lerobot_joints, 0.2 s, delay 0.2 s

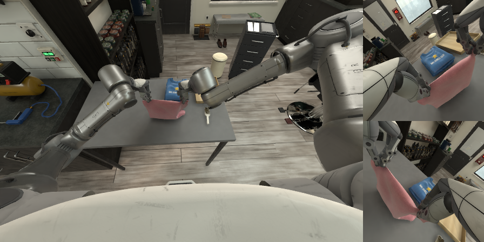R joints 87 49 -107 126 30 -57 106, 570 -34 194, -2 8 -100, 96 29 0, 0, tips 17 41 135, 21 58 137, 6 56 136, -11 52 132. L joints 31 38 -34 129 32 -92 49, 576 148 208, -2 -9 -100, -97 24 0, 0, tips 17 -42 135, 25 -50 134, 7 -55 137, -11 -51 132. Torso joints 817. Base. Camera 126 -3 682, 54 -3 -84, -5 -100 0
{"right_j1.pos": 87.3, "right_j2.pos": 49.1, "right_j3.pos": -107.2, "right_j4.pos": 126.3, "right_j5.pos": 30.2, "right_j6.pos": -56.5, "right_j7.pos": 106.3, "right_grip.pos": 0, "right_thumb_x.pos": 16.8, "right_thumb_y.pos": 40.8, "right_thumb_z.pos": 135.2, "right_index_x.pos": 21.4, "right_index_y.pos": 57.8, "right_index_z.pos": 136.6, "right_middle_x.pos": 6.3, "right_middle_y.pos": 56.0, "right_middle_z.pos": 136.1, "right_ring_x.pos": -11.1, "right_ring_y.pos": 51.6, "right_ring_z.pos": 131.5, "left_j1.pos": 31.4, "left_j2.pos": 37.9, "left_j3.pos": -34.5, "left_j4.pos": 129.4, "left_j5.pos": 31.9, "left_j6.pos": -91.8, "left_j7.pos": 48.9, "left_grip.pos": 0, "left_thumb_x.pos": 17.0, "left_thumb_y.pos": -41.8, "left_thumb_z.pos": 135.0, "left_index_x.pos": 24.8, "left_index_y.pos": -49.6, "left_index_z.pos": 134.2, "left_middle_x.pos": 6.6, "left_middle_y.pos": -55.2, "left_middle_z.pos": 137.2, "left_ring_x.pos": -11.1, "left_ring_y.pos": -51.2, "left_ring_z.pos": 131.7, "t1.pos": 817.4, "forward.pos": 0.0, "left.pos": 0.0, "turn_left.pos": 0.0}

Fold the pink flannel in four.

{"right_j1.pos": 84.2, "right_j2.pos": 47.2, "right_j3.pos": -108.7, "right_j4.pos": 129.1, "right_j5.pos": 24.6, "right_j6.pos": -60.7, "right_j7.pos": 110.4, "right_grip.pos": 0, "right_thumb_x.pos": 19.8, "right_thumb_y.pos": 67.9, "right_thumb_z.pos": 124.3, "right_index_x.pos": 21.0, "right_index_y.pos": 39.7, "right_index_z.pos": 129.2, "right_middle_x.pos": 5.8, "right_middle_y.pos": 46.9, "right_middle_z.pos": 131.4, "right_ring_x.pos": -11.1, "right_ring_y.pos": 51.5, "right_ring_z.pos": 131.5, "left_j1.pos": 25.3, "left_j2.pos": 39.0, "left_j3.pos": -36.0, "left_j4.pos": 133.1, "left_j5.pos": 27.8, "left_j6.pos": -89.9, "left_j7.pos": 49.1, "left_grip.pos": 0, "left_thumb_x.pos": 18.1, "left_thumb_y.pos": -54.5, "left_thumb_z.pos": 130.8, "left_index_x.pos": 22.8, "left_index_y.pos": -45.7, "left_index_z.pos": 132.2, "left_middle_x.pos": 6.0, "left_middle_y.pos": -47.4, "left_middle_z.pos": 133.3, "left_ring_x.pos": -11.1, "left_ring_y.pos": -51.9, "left_ring_z.pos": 131.7, "t1.pos": 818.9, "forward.pos": -0.2, "left.pos": 0.0, "turn_left.pos": 0.0}
